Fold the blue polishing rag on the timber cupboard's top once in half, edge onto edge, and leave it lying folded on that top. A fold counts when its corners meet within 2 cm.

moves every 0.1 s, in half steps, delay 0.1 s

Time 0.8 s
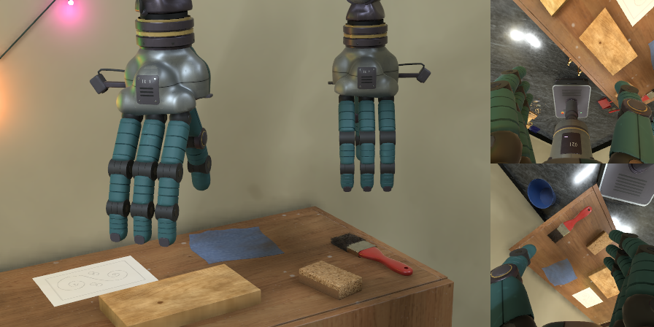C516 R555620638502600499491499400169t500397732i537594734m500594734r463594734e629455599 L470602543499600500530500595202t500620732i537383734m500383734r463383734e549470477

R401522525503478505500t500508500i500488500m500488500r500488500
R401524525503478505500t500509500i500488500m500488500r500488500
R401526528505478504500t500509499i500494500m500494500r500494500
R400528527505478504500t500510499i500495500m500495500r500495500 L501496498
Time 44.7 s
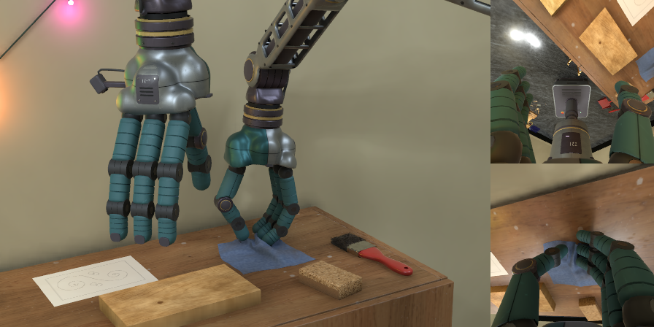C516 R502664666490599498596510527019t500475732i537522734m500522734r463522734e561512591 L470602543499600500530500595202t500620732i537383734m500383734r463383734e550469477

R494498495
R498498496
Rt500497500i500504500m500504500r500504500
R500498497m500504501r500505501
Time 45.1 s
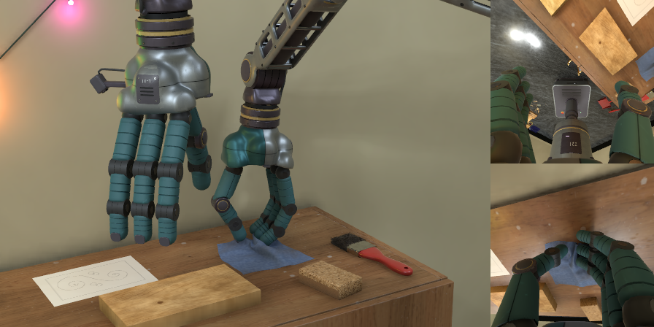C516 R501664665490599498596510527019t500475732i537522734m500522734r463522734e560512590 L470602543499600500530500595202t500620732i537383734m500383734r463383734e550469477

Ri500503500m500504501r500505501
Rm500504501r500504501
R501496498r500504501
Rm500503501
Rr500503501
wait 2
R498500496501500493500t500498500i500502500m500503501r500504501
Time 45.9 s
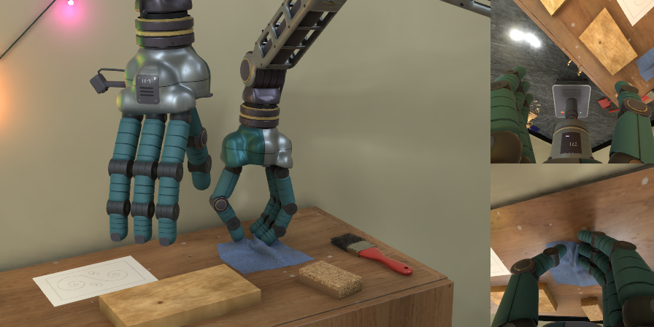C516 R500663665490599497596510527026t500472732i537525734m500526734r463526734e560512590 L470602543499600500530500595202t500620732i537383734m500383734r463383734e550469477

R497500495505500486500i500503500m500504501
R492502493506500481500t500498500r500504501
R494502495506500484500
R500502497504500490500
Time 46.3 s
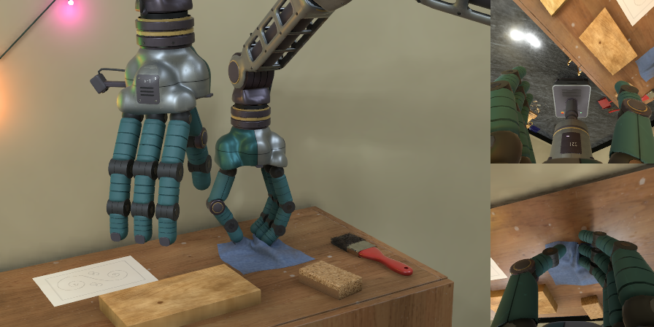C516 R500664665498600499596502527029t500471732i537527734m500528735r463529735e556518587 L470602543499600500530500595202t500620732i537383734m500383734r463383734e550469477

R503500497r500501500
Rm500499500r500498500
Rt500499501m500498499r500498499
Rt500498501r500498499
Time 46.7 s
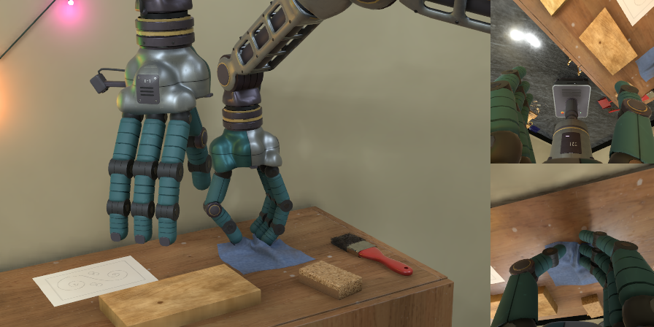C516 R499664665502600501596498527031t500471731i537527734m500530735r463530735e555520585 L470602543499600500530500595202t500620732i537383734m500383734r463383734e550469477

Rr500498499
Rt500504501i500495500m500493500r500493500
R505500497501500496500i500490500m500490500r500490500
R508500499502500494500i500496500m500495500r500495500
R511500499502500494500t500505500i500495500m500495500r500495500
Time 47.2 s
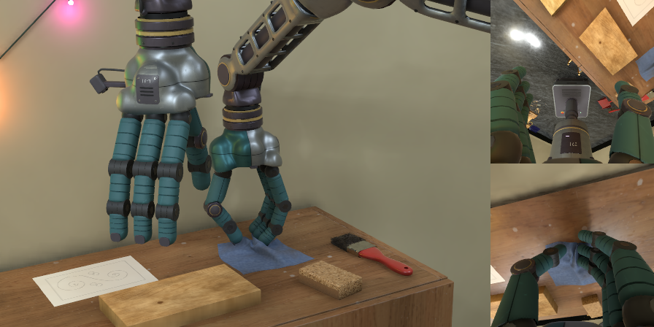C516 R499664665503600501596497527022t500473732i537524734m500523735r463523735e555520585 L470602543499600500530500595202t500620732i537383734m500383734r463383734e550469477

R513500501502500494500t500505500i500497500
R511500499502500494500t500502499i500499500m500499500r500499500
R508500499t500506498i500497499m500496499r500496499
R508500499501500496500t500509496i500495498m500494498r500494498
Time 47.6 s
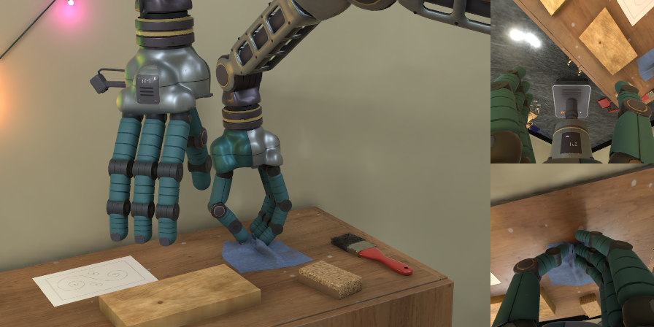C516 R501664665505600502596494527013t500478732i537519734m500519735r463519735e554521584 L470602543499600500530500595202t500620732i537383734m500383734r463383734e550469477

R508498499t500509497
Ri500496499
hold
Rr500499500
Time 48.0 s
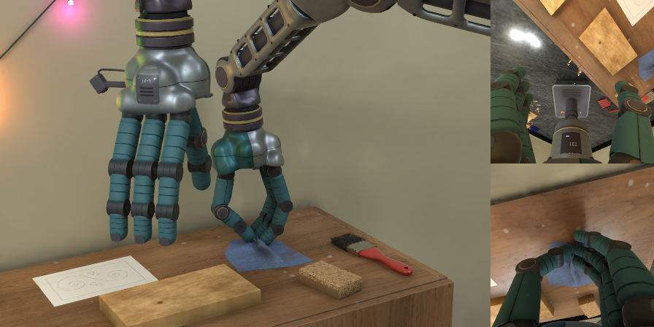C516 R502664666507600502596493527000t500486728i537514733m500514733r463514733e554521584 L470602544499600500530500595202t500620732i537383734m500383734r463383734e550469477

Rt500500501m500499500
Rt500499501i500501501r500500501
Rt500497502m500500501r500501501
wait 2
Rt500498501
Rt500497501
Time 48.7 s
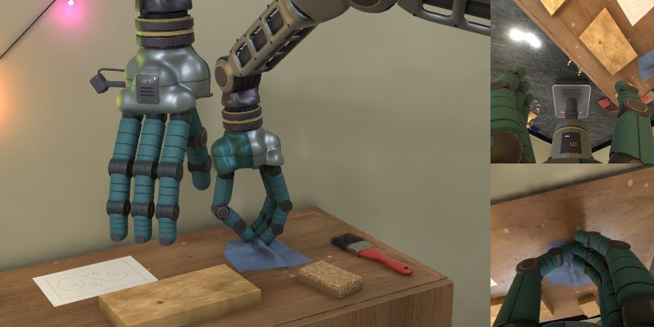C516 R502664666507600502596492527002t500484730i537515734m500514734r463514734e554522584 L470602543499600500530500595202t500620732i537383734m500383734r463383734e550469477

R503494497500500503500t500496501i500502501m500501500r500502501
R503490497498500506500t500491502i500507501m500507501r500508501
R504486498498500509500t500487502i500512501m500513501r500513501
R504484501498500509500t500487501i500513500m500514500r500514500
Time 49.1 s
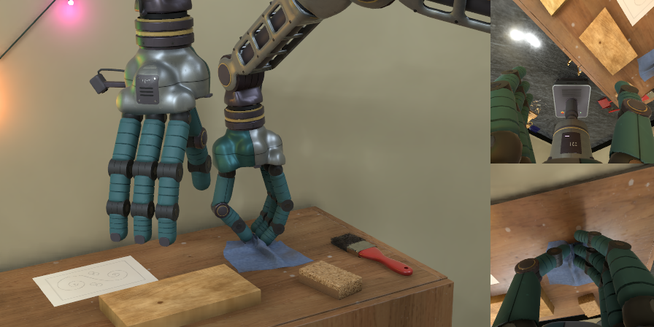C516 R502663666505600502596495527010t500479731i537518734m500518735r463518734e554520584 L470602543500600500530500595202t500620732i537383734m500383734r463383734e550469477

R504482498498500509500i500509500m500509500
R503480497
R503482487
R507486474
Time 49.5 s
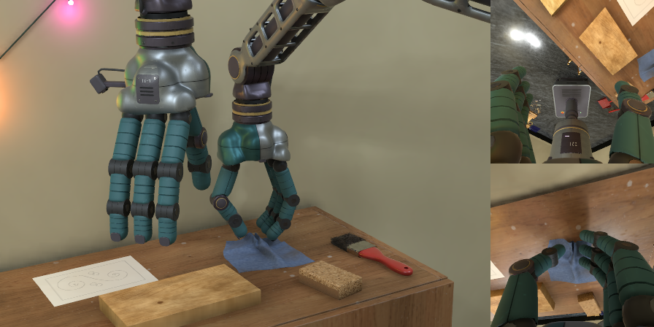C516 R503660665500600500596500527032t500468732i537529734m500529735r463529734e557514586 L470602543500600500530500595202t500620732i537383734m500383734r463383734e550469477

R512490462
R515494449
R515494444
R515494444
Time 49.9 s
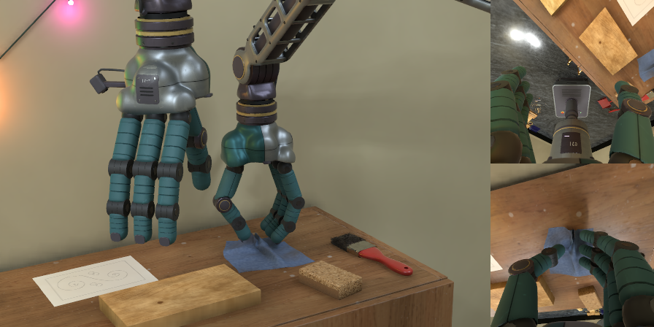C516 R505659657499600501596501527032t500468732i537529734m500529735r463530734e557508581 L470602543500600500530500595202t500620732i537383734m500383734r463383734e550469477

R515496449
R510498458
R508498473
hold
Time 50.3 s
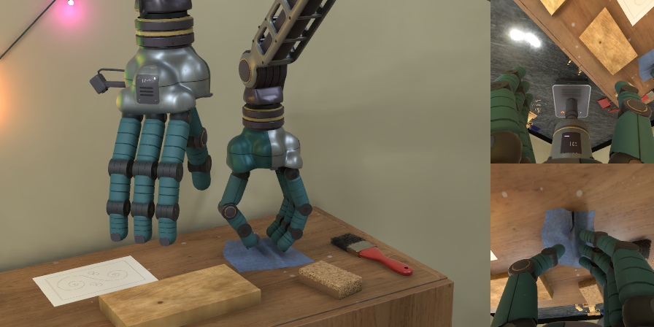C516 R508660647499600501596501527032t500468732i537529734m500529735r463530734e557501574 L470602543500600500530500595202t500620732i537383734m500383734r463383734e550469477

hold
hold
hold
hold
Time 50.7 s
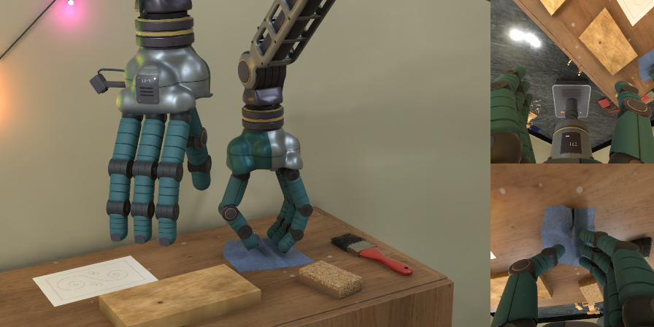C516 R508660647500600500596500527032t500468732i537529734m500529735r463530734e557501574 L470602543499600500530500595202t500620732i537383734m500383734r463383734e550469477

R502496494t500505500i500495500m500495500r500495500
R504496490
R503496487t500505500i500495500m500495500
R503496487t500505500i500495500m500496500r500495500
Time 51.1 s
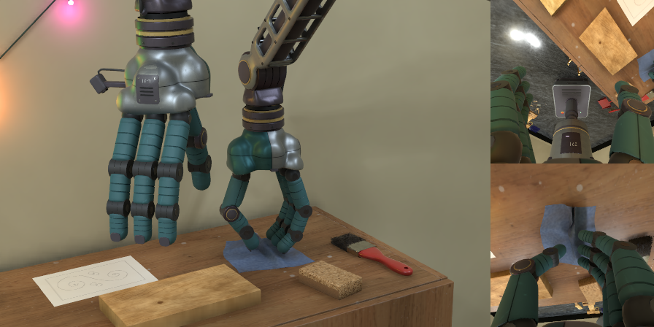C516 R508660646500600500596500527025t500472732i537525734m500525735r463526734e557501573 L470602543499600500530500595202t500620732i537383734m500383734r463383734e550469477

R503496487498500499500t500502500i500499500m500498500r500499500
R505496486t500502500i500498500m500498500r500498500
R505496486t500502500
R505496486t500506498i500497499m500497499r500497499
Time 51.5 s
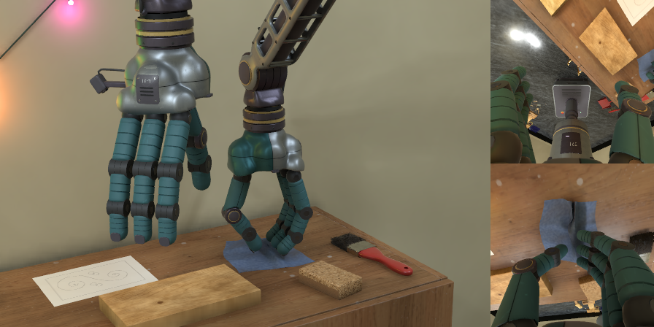C516 R509660643501600500596500527019t500475732i537523734m500522735r463523734e557500572 L470602543499600500530500595202t500620732i537383734m500383734r463383734e550469477

R503494487t500502500i500499500m500499500r500499500
R503494487t500499500
R503496487t500498501
R505496486m500501500
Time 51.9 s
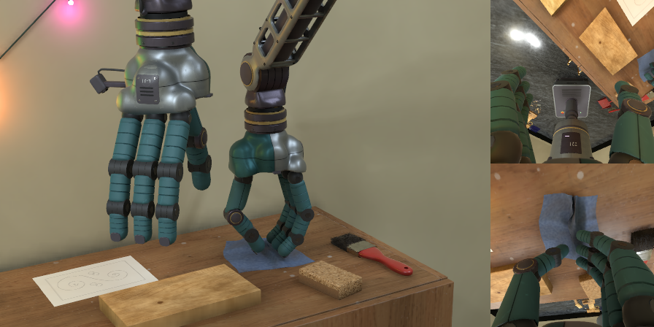C516 R509660641500600500596500527016t500477731i537521734m500521735r463522734e557499571 L470602543500600500530500595202t500620732i537383734m500383734r463383734e550469477

R505496486
R503494487
R503496487
R503496487
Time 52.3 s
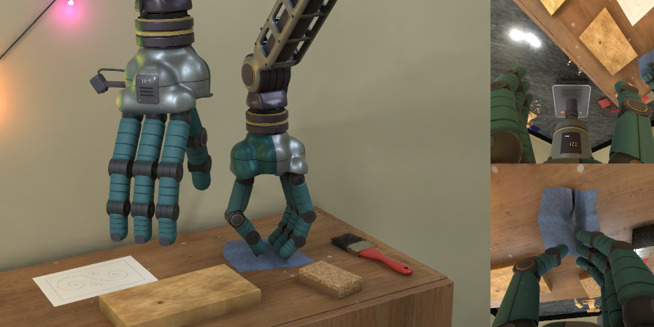C516 R510660639500600500596500527017t500476732i537522734m500522735r463522734e557498570 L470602543500600500530500595202t500620732i537383734m500383734r463383734e550469477

R503498487
R505498488
R506498487
R506498487
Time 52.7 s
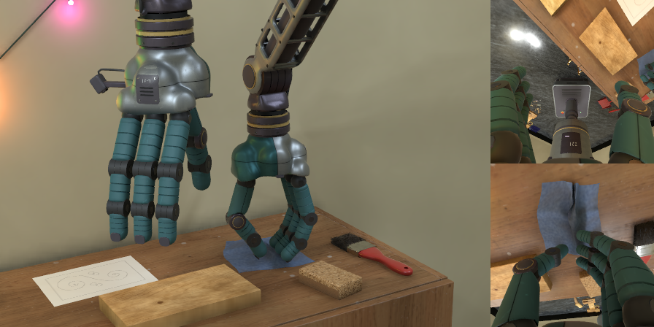C516 R511660636500600500596500527017t500476732i537522734m500522735r463522734e558497568 L470602543500600500530500595202t500620732i537383734m500383734r463383734e550469477

R504502490
R502506491
R501506496
R501504498
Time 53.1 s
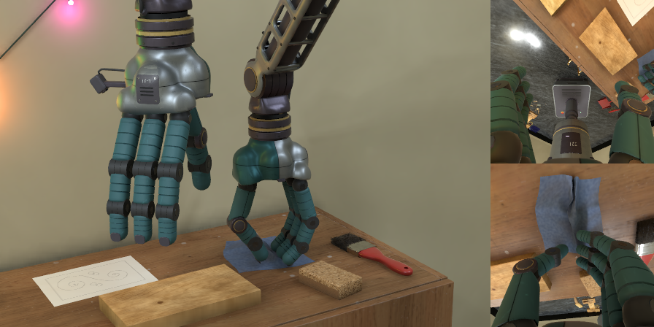C516 R511662634501600499596500527017t500476732i537522734m500522735r463522734e557497568 L470602543499600500530500595202t500620732i537383734m500383734r463383734e550469477

R501504498
R503504497
R503504497
R501504498
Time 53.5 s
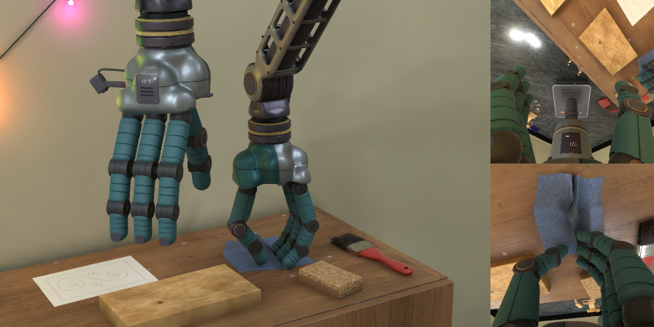C516 R511664635501600499596500527017t500476732i537522734m500522735r463522734e557498568 L470602543499600500530500595202t500620732i537383734m500383734r463383734e550469477

R501504498
R503496497
hold
hold
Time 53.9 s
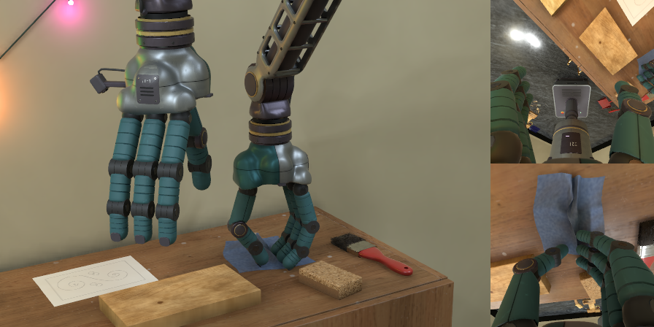C516 R511664635500600500596500527017t500476732i537522734m500522735r463522734e557498568 L470602543499600500530500595202t500620732i537383734m500383734r463383734e550469477

R500496497
hold
hold
R501498498
R501500498
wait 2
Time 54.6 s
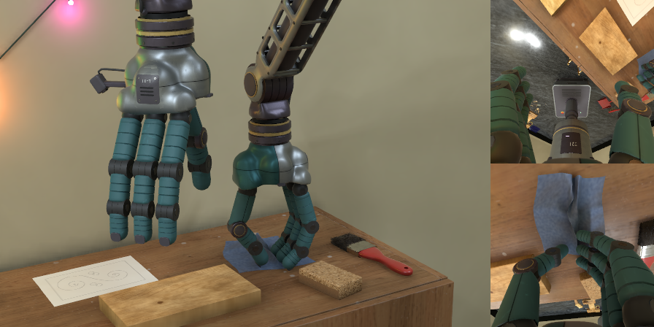C516 R511664635500600500596500527017t500476732i537521734m500522735r463522734e557498568 L470602543499600500530500595202t500620732i537383734m500383734r463383734e550469477

R500500497
R497500497501502498500t500504499i500498500m500498500r500498500
R494500495503502497500t500508498i500496499m500496499r500496499
R494500495502500494500t500510496i500495498m500494498r500495498
R495498496i500495498r500495498
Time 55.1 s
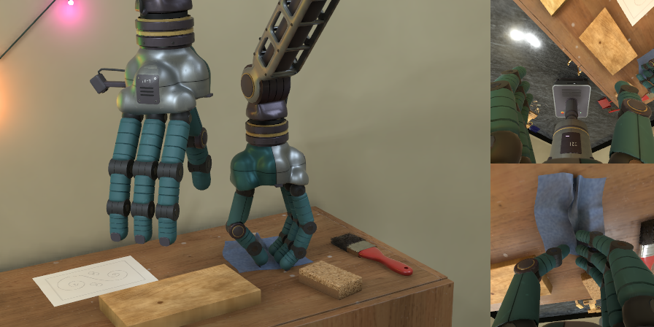C516 R510664634502600500596498526010t500481731i537519734m500519734r463520734e556499567 L470602543499600500530500595202t500620732i537383734m500383734r463383734e550469477

R497498497501500496500t500505498m500496499
Ri500498500m500498500r500498500
hold
Rt500500501
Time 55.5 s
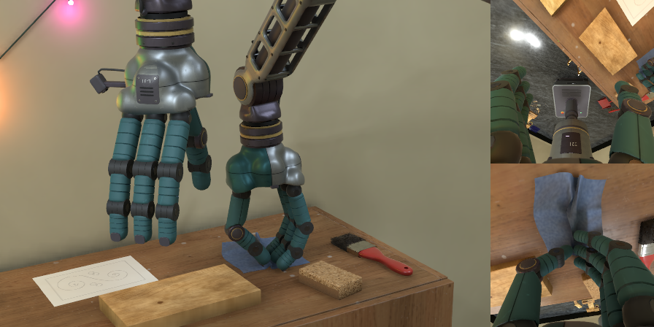C516 R510664634505600501596495526000t500487728i537515733m500515733r463516733e554502565 L470602543499600500530500595202t500620732i537383734m500383734r463383734e550469477

Rt500499502r500500501
Rt500497502i500501501m500501501r500501501
Rt500497502
hold
Rt500496502
hold
R501496498500500503500t500495502i500501501m500502501r500502501
R503494497499500504500t500491502i500506501m500506501r500506501
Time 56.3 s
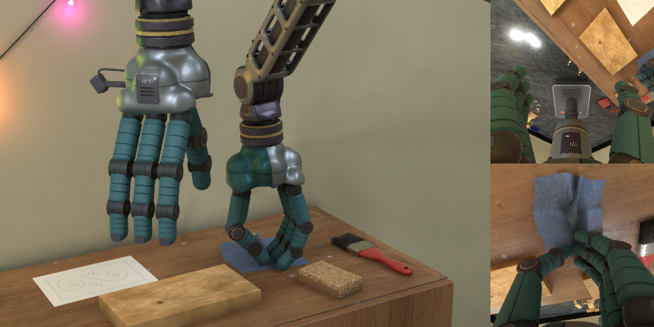C516 R510664634504600501596496526003t500485730i537516734m500516734r463516734e554501565 L470602543499600500530500595202t500620732i537383734m500383734r463383734e550469477

R504488498499498507500t500486502i500511501m500511501r500511501
R504482498t500486501i500512500m500512500r500511500
R504480501499500504500t500489500i500508500r500508500
R503482503t500494500
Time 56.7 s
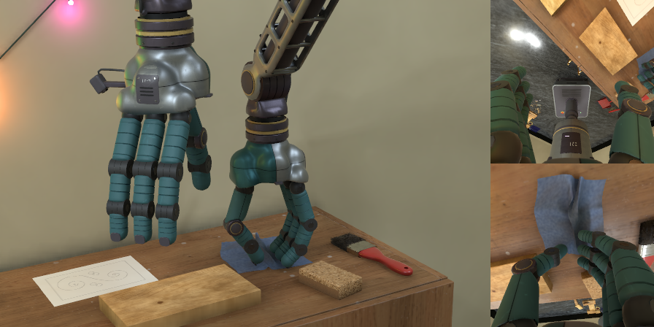C516 R510662634500600500596500527027t500472732i537527735m500527735r463527734e556498567 L470602543500600500530500595202t500620732i537383734m500383734r463383734e550469477

R499482513
R494486522
R492490533
R490496542
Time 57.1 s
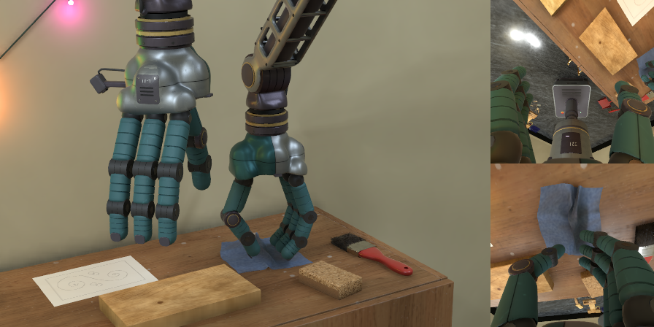C516 R509660638500600500596500527033t500468732i537529735m500529734r463529735e558497569 L470602543499600500530500595202t500620732i537383734m500383734r463383734e550469477

R489496543
R493498536
R496500523
hold
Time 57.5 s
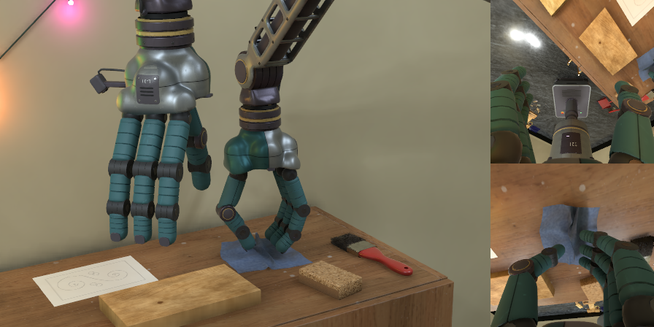C516 R507660647500600499596500527033t500468732i537529735m500529734r463529735e557502574 L470602544499600500530500595202t500620732i537383734m500383734r463383734e550469477

hold
R500492497
hold
R500496500
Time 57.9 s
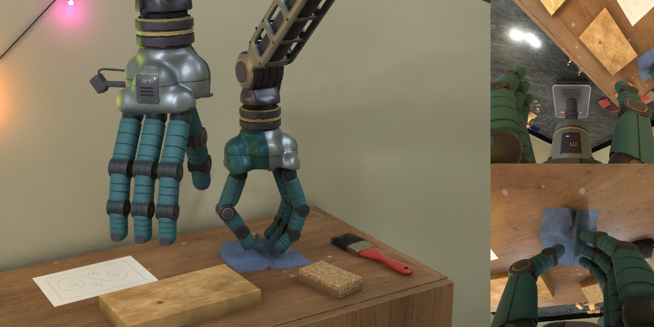C516 R506660647500600500596500527033t500468732i537529735m500529734r463529735e557503575 L470602543499600500530500595202t500620732i537383734m500383734r463383734e550469477

R502498504
R501500508
R501500508503500500500
R500500506
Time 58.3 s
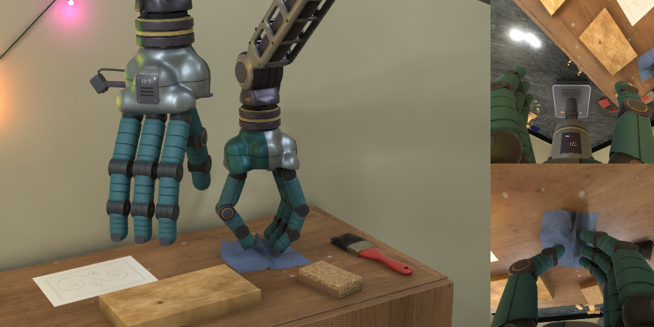C516 R506660649500600500596500527033t500468732i537529735m500529734r463529735e557503576 L470602543499600500530500595202t500620732i537383734m500383734r463383734e550469477

R502502501
R503504500
R501506498
R501506498
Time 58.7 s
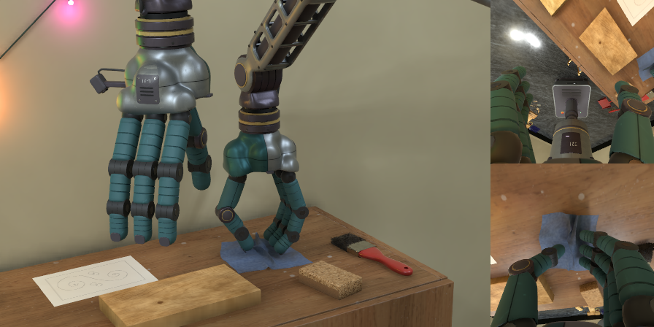C516 R506662650500600501596500527033t500468732i537529735m500529734r463529735e556505576 L470602543499600500530500595202t500620732i537383734m500383734r463383734e550469477

R501504498
R501504498
R503504497
R503504497
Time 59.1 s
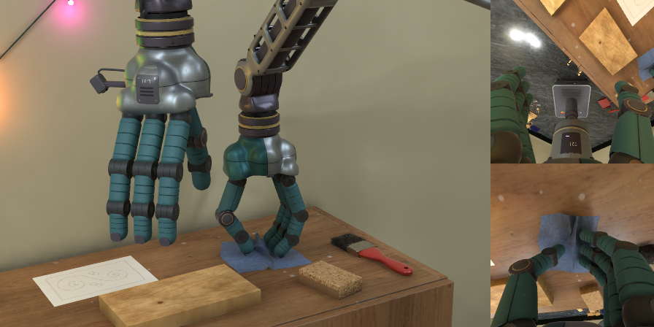C516 R506664650500600501596500527033t500468732i537529735m500529734r463529734e556506576 L470602543499600500530500595202t500620732i537383734m500383734r463383734e550469477

R501496498
hold
hold
hold
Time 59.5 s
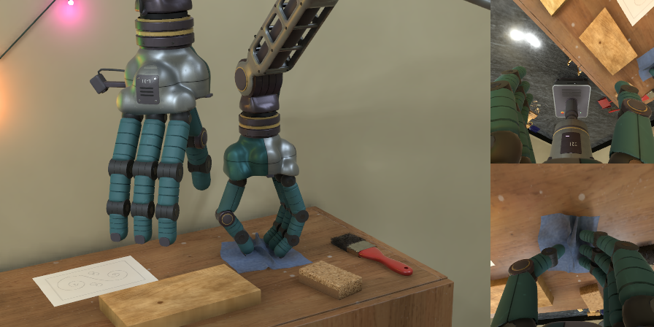C516 R506664650500600501596500527033t500468732i537529735m500529734r463529734e556506577 L470602543499600500530500595202t500620732i537383734m500383734r463383734e550469477

hold
hold
R503498497
R503500497
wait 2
R500500497498500499500t500505500i500495500m500495500r500496500
R498500496
R495500496500502497500i500495500r500495500
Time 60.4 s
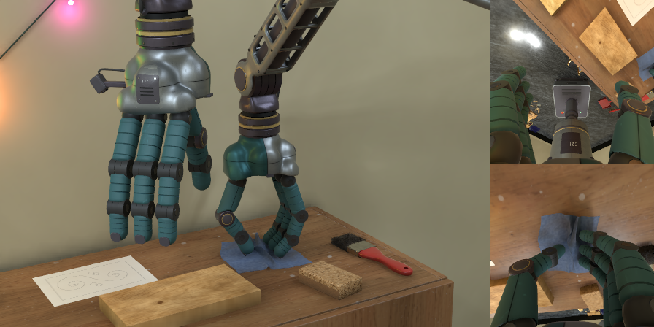C516 R506664650500600500596500527030t500469732i537527735m500527734r463528734e556506577 L470602543499600500530500595202t500620732i537383734m500383734r463383734e550469477

R494500495t500505500i500495500m500495500r500495500
R494500495500500497500t500504500r500495500
R495498496500500497500t500502500i500498500m500498500r500499500
R497500497501500496500t500506498i500496499m500497499r500497499
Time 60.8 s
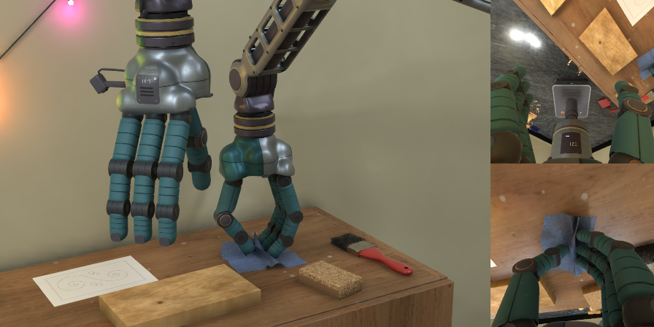C516 R504664650501600500597499526018t500476731i537522734m500522734r463522734e555508576 L470602543499600500530500595202t500620732i537383734m500383734r463383734e550469477

R498500496t500509497i500495498m500495498r500495498
hold
Rt500506498i500497499
R501496498i500498500m500498500
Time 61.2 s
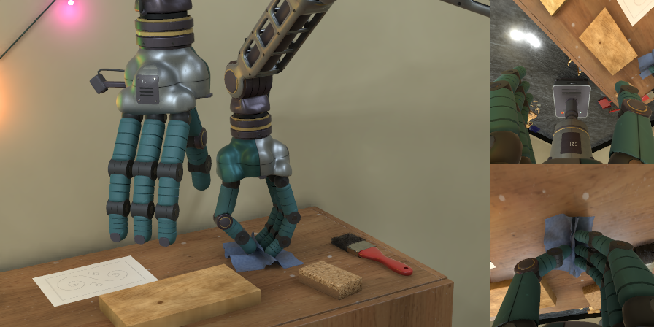C516 R504664649503600501596497526006t500483729i537517733m500518733r463518733e554510575 L470602543499600500530500595202t500620732i537383734m500383734r463383734e550469477

Rt500500501m500499501r500500501
Rt500498502i500500501m500500501
Rt500497502i500501501m500501501r500501501
Rt500497502
hold
R503496497499500502500t500499501i500499500m500499500r500499500
R507494498498498509500t500501500
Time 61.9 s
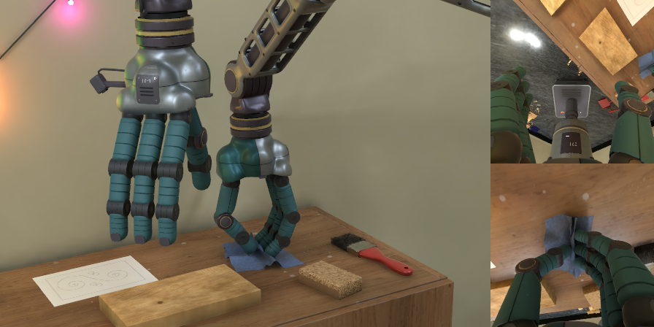C516 R504664649503600501596497526006t500483730i537517734m500517734r463518734e554510575 L470602543499600500530500595202t500620732i537383734m500383734r463383734e550469477

R510492498497498516500t500501500
R511490499497500516500i500499500m500499500r500499500
R507492498497500513500t500501500r500499500
R506494500i500499500m500499500
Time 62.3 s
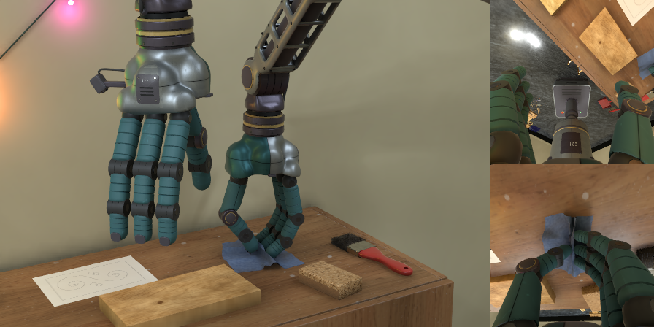C516 R505663649493600499596507527005t500483730i537516734m500516734r463517734e559504580 L470602543500600500530500595202t500620732i537383734m500383734r463383734e550469477

Rr500499500
Rt500501500i500499500m500499500
Rr500499500
Rm500499500
Ri500499500r500499500
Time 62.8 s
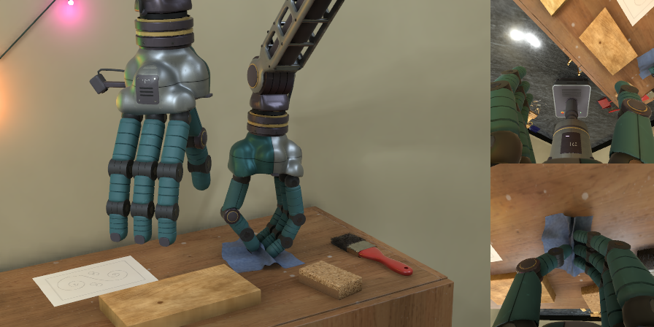C516 R505663650492600498596509527003t500484730i537515733m500515734r463516733e560502582 L470602543499600500530500595202t500620732i537383734m500383734r463383734e550469477

Rt500501500
Rm500499500
hold
R500496497500500503500t500496501i500504501m500503501r500504501
R498496496t500491501i500509501m500507500r500508501
R498496496500500503500t500489502i500510501m500509501r500509501
R494496495500500500500t500491501
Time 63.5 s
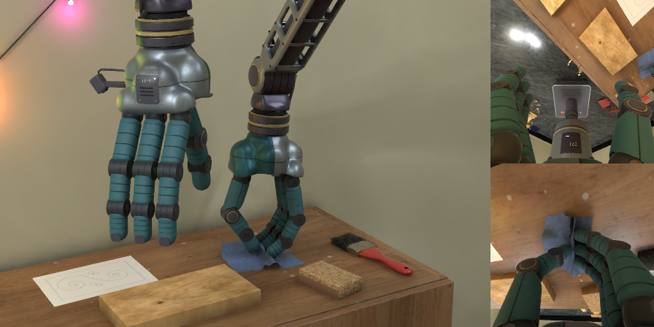C516 R505664649491600498596510527007t500482731i537517734m500517734r463518734e561502582 L470602543499600500530500595202t500620732i537383734m500383734r463383734e550469477

R491496495501500496500
R491498495502500489500i500502500m500502500
R491502495506500481500
R493502496507500480500
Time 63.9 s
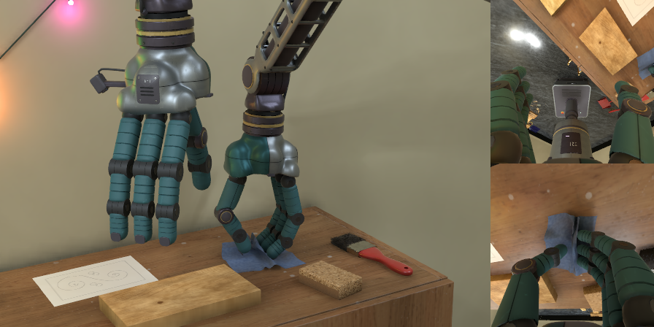C516 R504663649494600498596506527022t500473732i537524734m500524735r463524735e558504580 L470602543499600500530500595202t500620732i537383734m500383734r463383734e550469477

hold
hold
R506500500
L503496497
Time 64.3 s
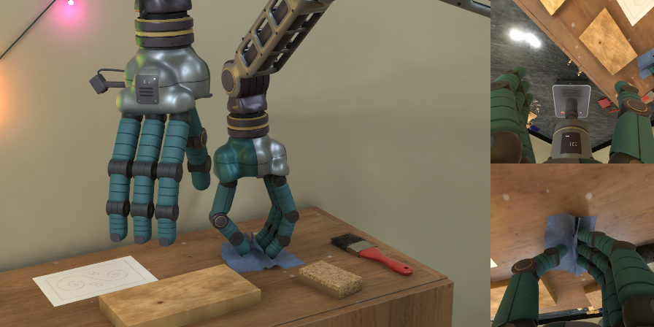C516 R503664649503600501596497527022t500474731i537524734m500524735r463524735e554510575 L470602543499600500530500595202t500620732i537383734m500383734r463383734e550469477

R504500498t500504500i500496500m500495500r500495500
R507500498
R508500499501502496500i500496500m500495500r500495500
R510498501t500504500i500496500m500495500r500495500
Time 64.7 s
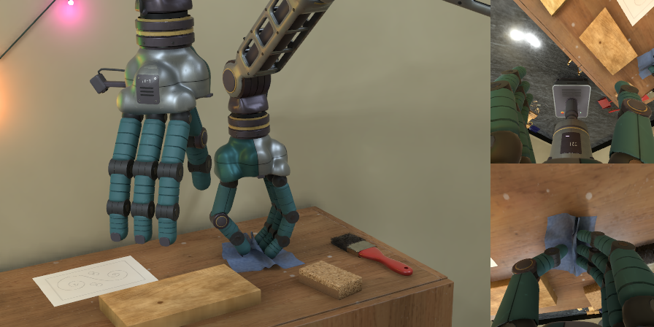C516 R503664649503600501596497527017t500476731i537522734m500521735r463521735e554509575 L470602543499600500530500595202t500620732i537383734m500383734r463383734e550469477

R508498499501500496500t500504501i500496500m500495500r500495500
R510500501i500496500m500495500r500495500
R508500499501500496500t500504501i500495500m500495500r500495500
R508498499t500504500i500496500m500495500r500495500
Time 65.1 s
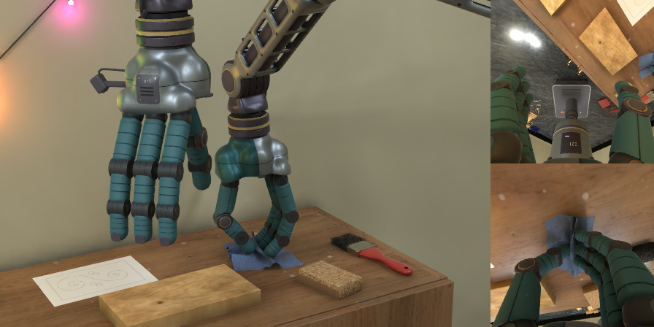C516 R504664649505600502596495527007t500480732i537517734m500516735r463516735e553510574 L470602543499600500530500595202t500620732i537383734m500383734r463383734e550469477

Rt500505500i500495500m500495500r500495500
R504500498t500505500i500495500m500495500r500494500
Ri500495500m500494500r500494500
Rt500499500i500495500m500493499r500495500
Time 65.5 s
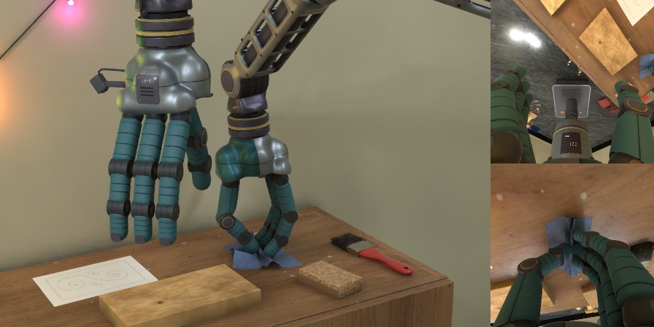C516 R505663649506600502596494527000t500484732i537512734m500512735r463510735e553510574 L470602543499600500530500595202t500620732i537383734m500383734r463383734e550469477

R504500498i500495500m500498498
Rt500502499i500500499m500496498
Rt500506498i500500499m500495498r500498499
Rt500509497i500499499m500493498r500497498
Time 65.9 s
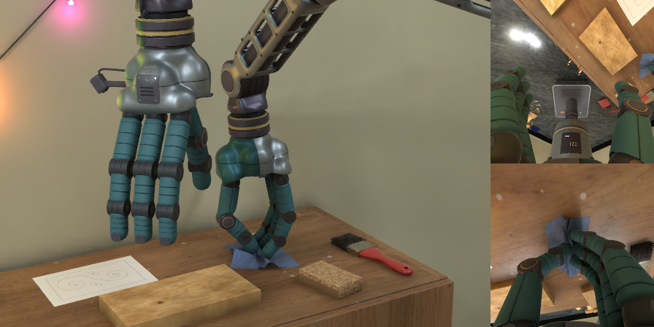C516 R505663649506600502596494527000t500483732i537507734m500511735r463506735e553510574 L470602543499600500530500595202t500620732i537383734m500383734r463383734e550469477

Rt500510497i500498499m500492497r500496498
hold
hold
Ri500499500m500491497
hold
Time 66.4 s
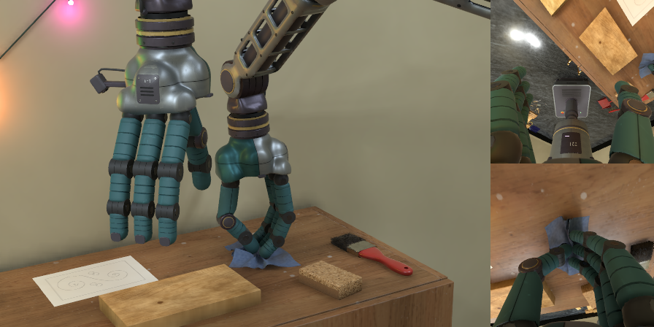C516 R505663649506600502596494527000t500485732i537506733m500513736r463502733e553510574 L470602543499600500530500595202t500620732i537383734m500383734r463383734e550469477

Rt500507497i500501500m500492497r500501500
Rt500500498i500507501m500499498r500509501
R501500498t500490499i500516501m500509498r500519501
R500500497t500486500i500519501m500513498r500520501
R497500497t500485501i500514501m500514500r500517501
R495498496500500503500t500486502m500508501
